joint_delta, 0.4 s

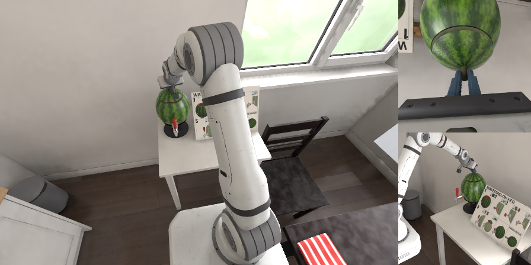R joints -13 33 93 -2 14 2, 754 164 333, 62 14 -77, -23 97 -1, 12. Torso joints 609. Base. Head -10 50. Camera 0 137 837, 63 -11 -77, -17 -98 0

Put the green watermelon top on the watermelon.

R500502503499494501496
